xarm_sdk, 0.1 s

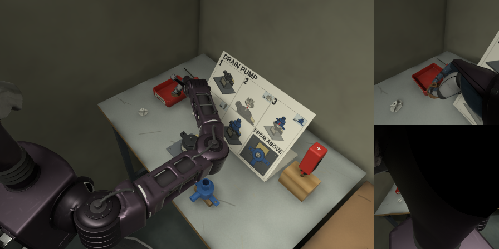R 654 9 150, -8 64 -77, 99 11 -2, 4, tips 13 26 105, 13 49 106, 6 37 57, -8 35 50, -18 34 46. Base. Camera -26 -416 891, 56 31 -77, 48 -88 0
arm.set_servo_cartesian([654.2, 8.7, 149.9, -178.8, -40.0, 95.6])
arm.set_gripper_position(43)
arm.move_thumb(12.9, 26.3, 104.6)
arm.move_index(13.2, 48.9, 105.5)
arm.move_middle(5.5, 36.9, 56.9)
arm.move_ring(-8.3, 34.8, 50.2)
arm.move_little(-18.0, 33.7, 46.0)
base.move(0.0, 0.0, 0.0)

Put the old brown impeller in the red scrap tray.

arm.set_servo_cartesian([653.6, 7.1, 150.4, -178.9, -40.1, 95.6])
arm.set_gripper_position(0)
arm.move_thumb(13.6, 33.1, 102.8)
arm.move_index(14.1, 42.5, 103.7)
arm.move_middle(5.4, 36.8, 56.7)
arm.move_ring(-8.0, 34.8, 50.0)
arm.move_little(-17.7, 33.7, 46.1)
base.move(21.1, 54.1, 1.0)
